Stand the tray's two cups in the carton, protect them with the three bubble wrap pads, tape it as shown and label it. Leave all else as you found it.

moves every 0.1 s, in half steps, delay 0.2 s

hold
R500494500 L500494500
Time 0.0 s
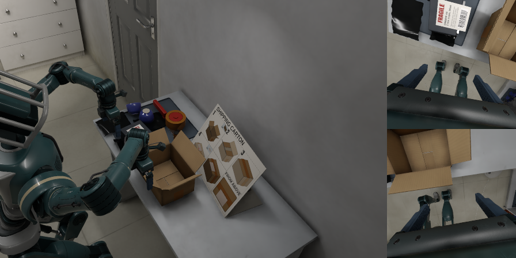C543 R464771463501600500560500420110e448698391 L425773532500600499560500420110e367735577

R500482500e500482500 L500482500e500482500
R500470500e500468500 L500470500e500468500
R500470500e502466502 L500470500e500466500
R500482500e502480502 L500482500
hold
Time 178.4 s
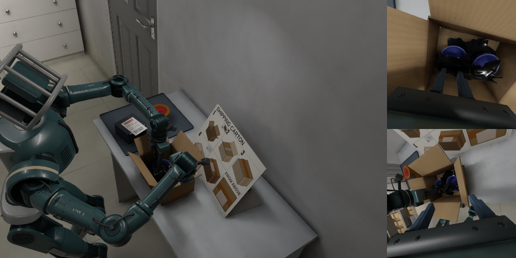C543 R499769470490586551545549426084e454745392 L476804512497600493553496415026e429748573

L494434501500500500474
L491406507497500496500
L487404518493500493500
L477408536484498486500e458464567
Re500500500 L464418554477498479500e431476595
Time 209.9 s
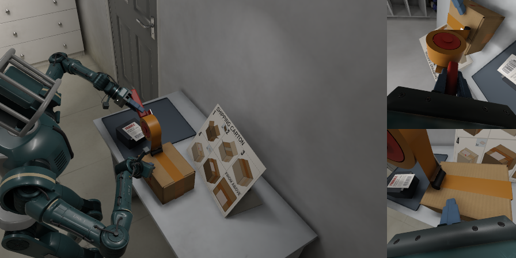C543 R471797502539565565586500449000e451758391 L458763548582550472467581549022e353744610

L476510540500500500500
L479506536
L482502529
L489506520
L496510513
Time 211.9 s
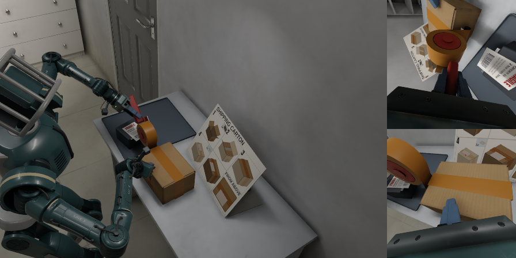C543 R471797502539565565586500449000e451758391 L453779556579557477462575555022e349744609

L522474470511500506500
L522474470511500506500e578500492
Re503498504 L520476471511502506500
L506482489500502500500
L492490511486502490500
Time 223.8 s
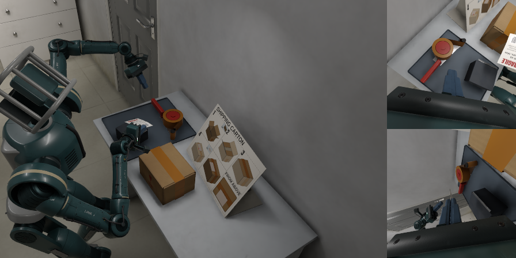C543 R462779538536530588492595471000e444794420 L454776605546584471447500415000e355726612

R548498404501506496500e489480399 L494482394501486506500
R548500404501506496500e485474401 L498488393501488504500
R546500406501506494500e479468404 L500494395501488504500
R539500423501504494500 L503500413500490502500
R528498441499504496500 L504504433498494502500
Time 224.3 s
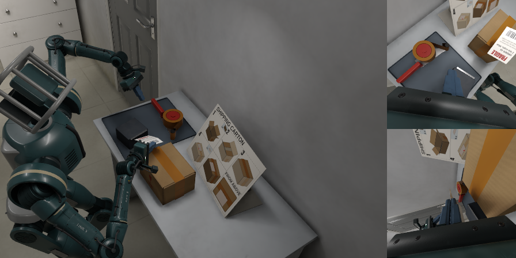C543 R475779512543527586495596472000e440787393 L454772576545587479458500409000e358724612

R523498450500504498500 L504506443498496502500
R523500452500504498500 L504506447498496500500
R523500454 L506506448500494500500e584648506
R524500456502502498500 L506508448500494500500e596644490
R524500458501502496500 L508508444500496500500
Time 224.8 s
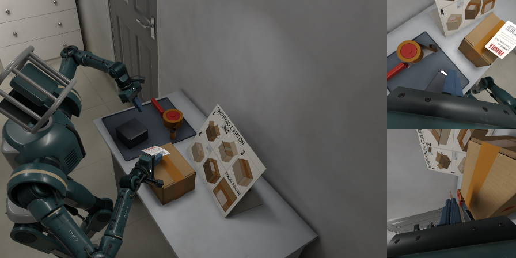C543 R482778497546526585497596473000e436781380 L454774560545587481463499407000e373747616

R520500459499502496500 L507510438500496500500
R514498470500502498500 L510510420500494500500
R508502485 L511514401500492500500
R503502493 L510514395500492500500e621520441
L508512408500494500500e596488453
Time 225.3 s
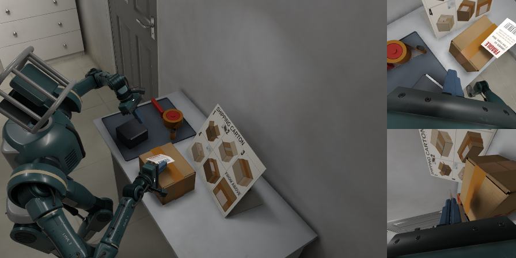C543 R486778489548524584499596473000e432776372 L457777540547587484468499405000e401768606

L505506441500496500500e559480473
L502504473e525486488
L501502494e504492499
hold
hold
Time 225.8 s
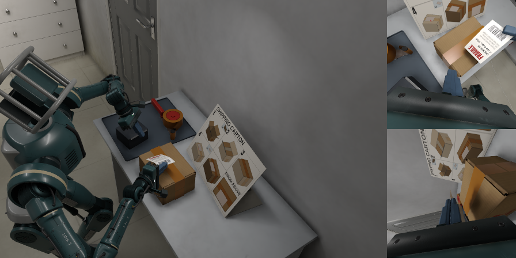C543 R486778488548524584499596473000e432776372 L459778526547587486472499404000e416765599

R495522509 L508506489
R489544518 L515512478
R490548514500502500500 L518514473
R494540503e488518504 L520514473
R499536494e489506496 L520514473
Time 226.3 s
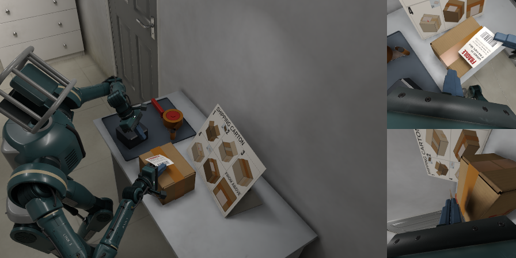C543 R485786491548524584498596473000e430782375 L461780522547587485472499404000e419767596

R501534492e487506494 L520514473
R499534492e485510496 L518512475
R499532494e488510498 L517510477
R499520496e494506499 L510506484
Re498502498 L505504491
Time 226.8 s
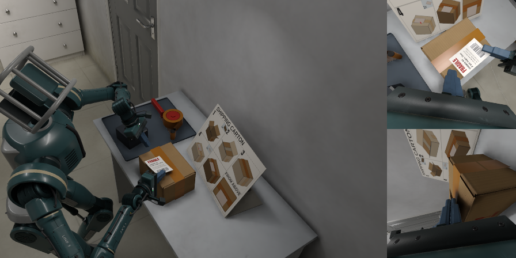C543 R484795489549524584498596473000e427784374 L466784516547587485472499404000e425769590

hold
hold
hold
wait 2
R500498500
hold
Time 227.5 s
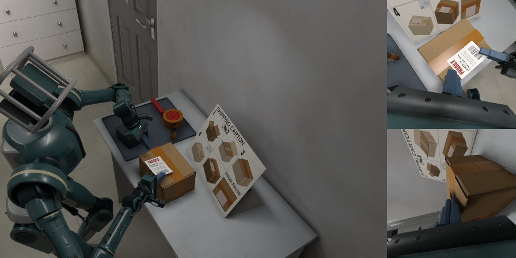C543 R484795489549524584498596473000e427784374 L467784514547587485472499404000e426770589

hold
hold
L513518480502500498500
L527538462
L527548462
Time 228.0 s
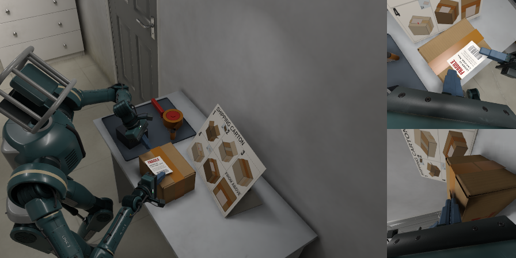C543 R484795489549524584498596473000e427784374 L467784514547587485472499404000e426770588

L518546473
L510542484
L503538493
L502524498
hold
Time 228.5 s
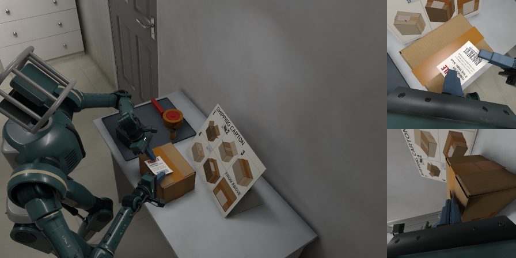C543 R484795489549524584498596473000e427784374 L472796507548587486471500404000e427776583

L500514500
R500502500498498502500
hold
hold
R500500500500500502514
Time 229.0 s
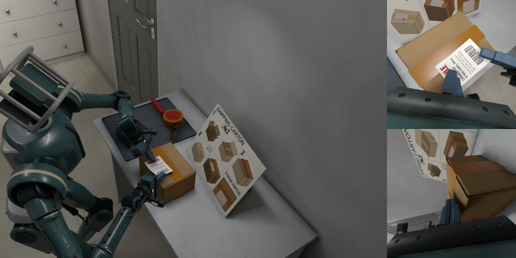C543 R484795489549524584499596473001e427784374 L472797506549586486472500404000e427776583

R500498500500500502511
hold
hold
R500500498
R501498496
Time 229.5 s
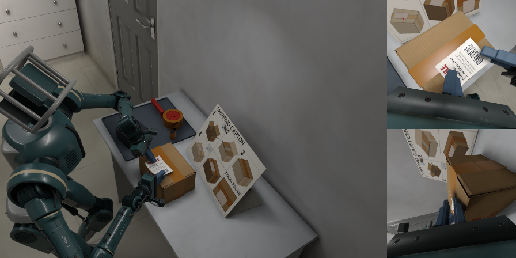C543 R484795489549524584498596473011e427784374 L472797506549586486471500404000e427777583

R506496483
R511494466
R513488450495500505500
R513478439488500512500 L502508500
R514462431480502517500e503396453 L507500493
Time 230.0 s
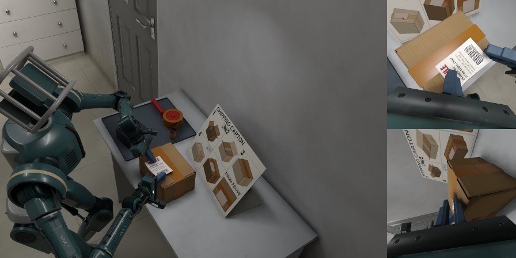C543 R485794484549525584498596473012e426777368 L472797506549586486471500404000e427777583

R517450423475504522540e494400458 L513490482
R521442422472504527540e494416471 L522488468
R525436427472504527540 L526492460
R529436435474504526536 L521508466
R530440443475504524500 L513516480
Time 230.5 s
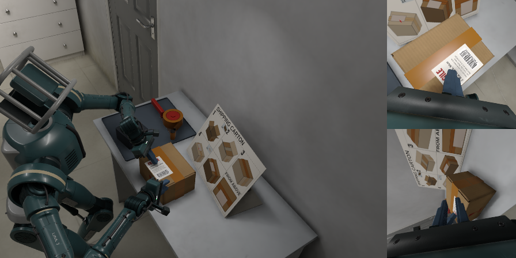C543 R490782464544550574480586454028e426754359 L476796502548587486471500404000e433776576

R519458463482502517500 L510504486
R509478482 L513486482
R505494493496500503500 L522484468
L526494458
L521512466
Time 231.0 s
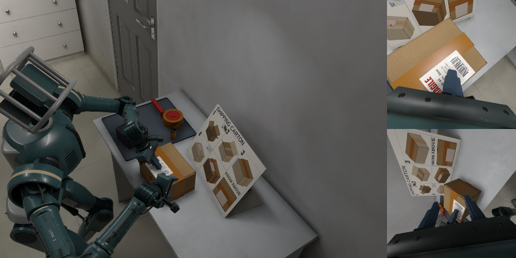C543 R495770454537567564467574442060e429748360 L480795495548587486472500404000e436776570

L511522482
L503520495
hold
hold
R502502500
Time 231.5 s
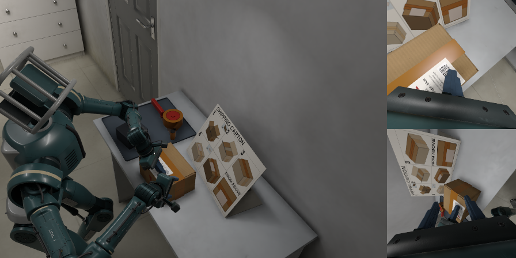C543 R495770454537567564467574441060e429748360 L484797490549586486472500404000e438776566

hold
R502502500
R504504499
hold
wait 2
L497468505500500502540e508476501
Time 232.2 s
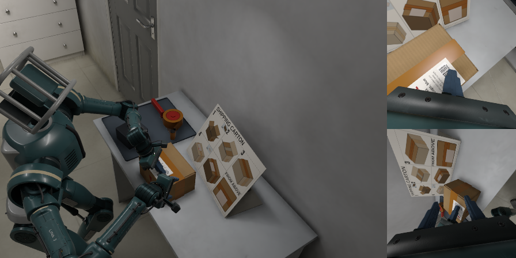C543 R496771454537567564467574441060e429749360 L484797490549586486472500404000e438776566

L492428515501500504540
L481418545501498504540
L469440575501496506540e489452564
L463454592501496506538e475438589
R500498500 L460462595503496508500e461442591
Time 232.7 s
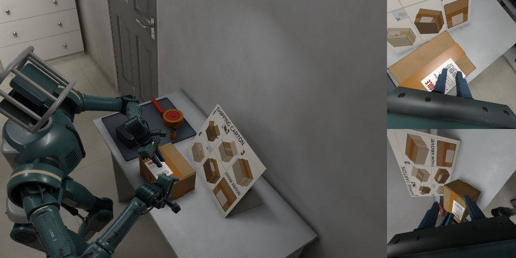C543 R496771454537567564467574441060e429748360 L480783498546588487473500404031e439768572

L456464596503496508500e451446588
L456464598501494508500e440448586
L456466598501494510500e433462579
L456466596501496510500
L459468591503496508500
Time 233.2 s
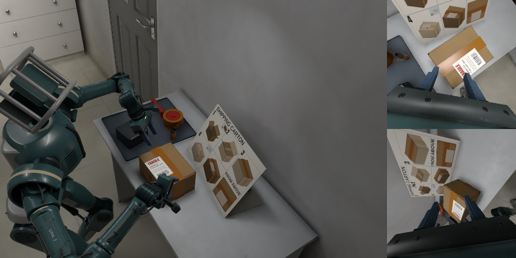C543 R496771454537567564467574441060e429748360 L469773524541591490477500403060e425754595

L464472582503496508500
L476480556
L488490528
hold
hold
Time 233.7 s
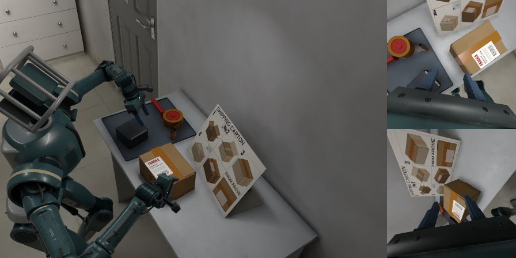C543 R496771454537567564467574441060e429748360 L461767541537593492479500402060e410750606

hold
hold
hold
hold
hold
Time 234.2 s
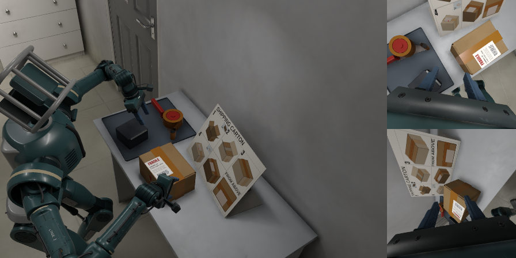C543 R496771454537567564467574441060e429748360 L461767541537593492479500402060e410750606

hold
hold
hold
hold
hold
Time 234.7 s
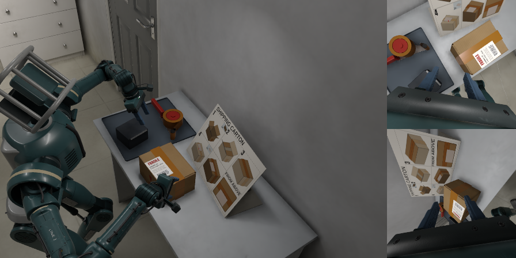C543 R496771454537567564467574441060e429748360 L461767541537593492479500402060e410750606

done
